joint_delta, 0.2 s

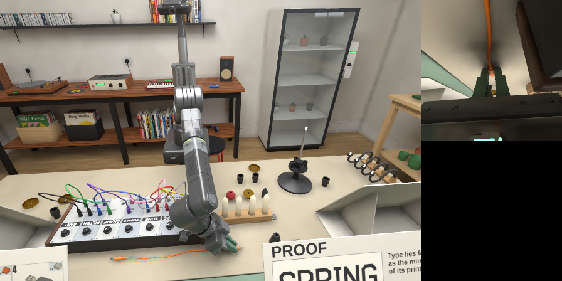R joints -7 71 43 42 69 80, 720 178 18, -1 63 -78, -100 -2 0, 10. Torso joints 455. Base. Camera 1167 92 668, -87 4 -49, 5 100 -2

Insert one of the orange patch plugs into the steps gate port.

R501484496491511516490 B500500500
